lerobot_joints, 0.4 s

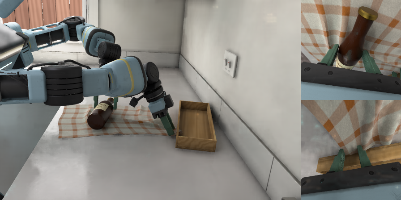R joints 122 -1 -99 51 -108 73 -113, 711 -17 17, 46 -9 -88, 19 98 0, 34. L joints -43 137 70 108 115 -61 140, 481 127 41, -4 -37 -93, 99 -12 0, 62. Torso joints 382. Base. Camera 550 -903 433, 9 94 -33, 100 -8 6
{"right_j1.pos": 121.7, "right_j2.pos": -0.7, "right_j3.pos": -99.2, "right_j4.pos": 51.2, "right_j5.pos": -107.8, "right_j6.pos": 72.5, "right_j7.pos": -112.5, "right_grip.pos": 31, "left_j1.pos": -42.6, "left_j2.pos": 137.2, "left_j3.pos": 69.9, "left_j4.pos": 108.3, "left_j5.pos": 114.8, "left_j6.pos": -61.3, "left_j7.pos": 140.3, "left_grip.pos": 56, "t1.pos": 381.6, "forward.pos": 0.0, "left.pos": 0.0, "turn_left.pos": 0.0}

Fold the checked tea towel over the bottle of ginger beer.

{"right_j1.pos": 121.1, "right_j2.pos": -2.5, "right_j3.pos": -99.1, "right_j4.pos": 48.2, "right_j5.pos": -107.6, "right_j6.pos": 71.9, "right_j7.pos": -113.6, "right_grip.pos": 13, "left_j1.pos": -42.7, "left_j2.pos": 137.3, "left_j3.pos": 69.9, "left_j4.pos": 108.1, "left_j5.pos": 114.8, "left_j6.pos": -61.4, "left_j7.pos": 140.2, "left_grip.pos": 48, "t1.pos": 381.4, "forward.pos": -0.2, "left.pos": -0.2, "turn_left.pos": 0.0}
